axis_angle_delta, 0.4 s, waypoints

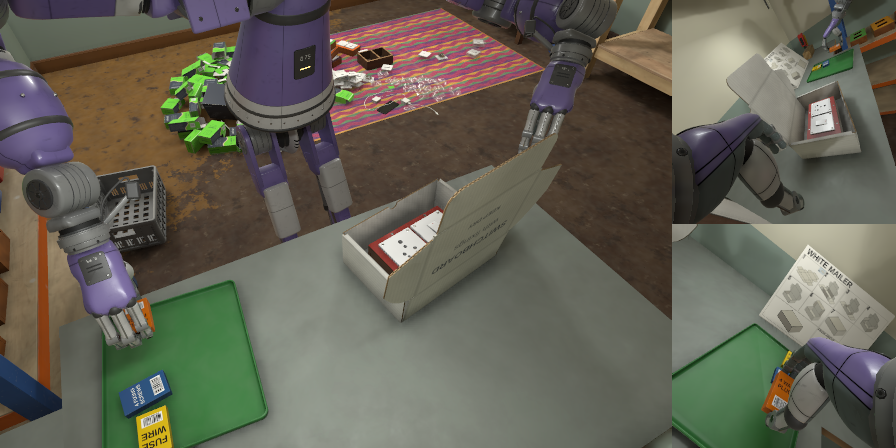R 357 -496 96, 1 0 -100, 99 -11 1, 54, tips 16 11 124, 21 79 125, 4 79 125, -12 78 121. L 466 237 191, 4 -8 -100, -50 86 -10, 70, tips 15 -4 124, 21 -90 125, 4 -89 125, -12 -89 121. Base. Camera 820 -409 677, -58 35 -74, 54 84 -3

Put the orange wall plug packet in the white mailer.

right position: 4.9 15.6 2.3; rotation: 0.04 0.72 0.69 5.9; gripper: 3.9; thumb: 0.1 2.5 -0.3; index: 0.0 -1.4 -0.2; middle: 0.0 -0.7 -0.1; ring: 0.0 -0.3 0.0
left position: 0.0 0.0 0.0; gripper: 7.0; thumb: 0.0 0.0 0.0; index: 0.0 0.0 0.0; middle: 0.0 0.0 0.0; ring: 0.0 0.0 0.0
base: 0.0 0.0 0.0
